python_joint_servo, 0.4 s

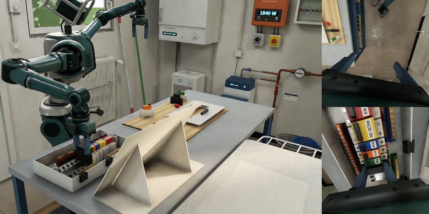R joints 87 127 -99 100 -90 78 -74, 134 -639 75, 0 0 -100, 74 -67 0, 44. L joints 139 52 -114 82 -63 110 -117, 447 343 392, 0 0 -100, -57 82 0, 110. Torso joints 425. Base. Camera 249 -1694 624, 16 93 -34, 99 -16 4
right.servo_j([1.518, 2.209, -1.734, 1.748, -1.579, 1.366, -1.295])
right.gripper.move(0.044)
left.servo_j([2.425, 0.900, -1.991, 1.424, -1.100, 1.913, -2.035])
left.gripper.move(0.110)
torso.move(0.425)
base.move(0.000, 0.000, 0.000)

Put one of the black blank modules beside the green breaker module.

right.servo_j([1.518, 2.208, -1.745, 1.748, -1.581, 1.355, -1.294])
right.gripper.move(0.032)
